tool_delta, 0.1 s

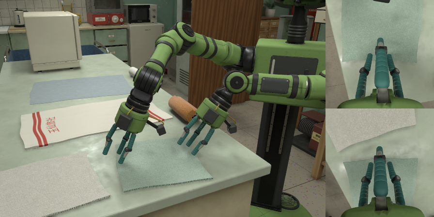R -131 421 685, -41 91 -10, -64 -21 74, 45. L 78 420 732, -56 82 -13, -60 -29 75, 45. Camera 466, 0 38 92, 100 0 0

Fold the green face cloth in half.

R496497505500500501500 L496497504
